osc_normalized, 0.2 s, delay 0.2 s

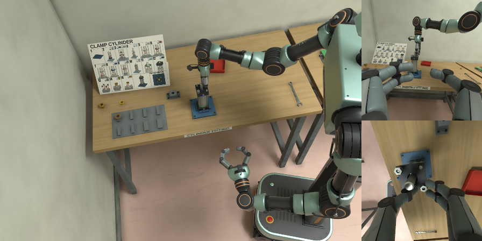R 605 -277 1045, 0 0 -100, 27 -96 0, 15, tips 0 -17 146, 12 15 147, -12 16 146. L 422 94 1080, 37 -92 11, -93 -37 0, 29, tips 0 24 129, 12 -23 131, -12 -23 131. Base. Camera 395 754 2317, 19 -52 -84, -97 -21 -9

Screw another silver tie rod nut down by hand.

[-0.006, -0.001, -0.007, 0.000, 0.001, 0.342, 0.76, 0.000, 0.000, 0.000, 0.000, 0.000, 0.000, 0.000, 0.000, 0.000, 0.000, 0.000, 0.000, 0.000, 0.000, 0.000, 0.54, 0.000, 0.000, 0.000, 0.000, 0.000, 0.000, 0.000, 0.000, 0.000, 0.000, 0.000, 0.000]
